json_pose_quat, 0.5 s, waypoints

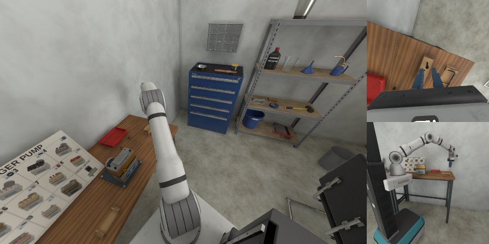R 664 -365 916, 0 0 -100, -70 -71 0, 20. Base. Head -51 40. Camera -22 84 1496, 48 -59 -64, -77 -63 0
{"arm": {"position": [0.664, -0.365, 0.916], "rotation": [0.001, -0.925, 0.381, 0.000], "gripper": 0.020}, "base": [0.000, 0.000, 0.000], "head": [-0.886, 0.701]}

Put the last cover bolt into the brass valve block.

{"arm": {"position": [0.665, -0.365, 0.894], "gripper": 0.025}}
